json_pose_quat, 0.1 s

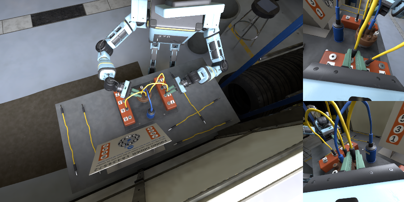R 607 -208 173, 19 95 -25, 98 -19 0, 14. L 560 -15 134, 35 -79 -50, -91 -41 0, 13. Base. Camera 971 -168 1071, -34 4 -94, -4 100 6
{"right": {"position": [0.607, -0.208, 0.173], "rotation": [0.390, -0.609, -0.502, -0.475], "gripper": 0.014}, "left": {"position": [0.560, -0.015, 0.134], "rotation": [0.273, 0.726, -0.472, 0.419], "gripper": 0.013}, "base": [0.000, 0.000, 0.000]}

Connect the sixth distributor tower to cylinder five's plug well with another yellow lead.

{"right": {"position": [0.606, -0.207, 0.163], "rotation": [0.391, -0.606, -0.501, -0.478], "gripper": 0.000}, "left": {"position": [0.561, -0.016, 0.123], "gripper": 0.000}}
